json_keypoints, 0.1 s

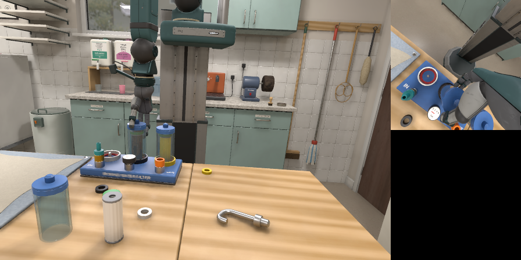R 431 -155 129, 59 -13 -80, -78 17 -60, 68, tips 15 6 124, 21 89 125, 4 90 125. Base. Camera 1137 -35 325, -96 9 -26, 8 100 5
{"arm": {"points": [359.9, -140.0, 224.9, 465.0, -162.4, 155.6, 396.1, -147.8, 102.5], "thumb": [15.4, 6.3, 124.2], "index": [20.8, 89.3, 125.3], "middle": [3.7, 89.8, 124.7]}, "base": [0.0, 0.0, 0.000]}

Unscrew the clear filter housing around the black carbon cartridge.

{"arm": {"points": [358.6, -152.8, 224.8, 459.5, -156.2, 150.6, 402.1, -154.3, 107.3], "thumb": [15.9, 18.8, 124.3], "index": [20.7, 80.8, 125.3], "middle": [3.7, 83.9, 124.8]}, "base": [0.1, 0.0, 0.000]}
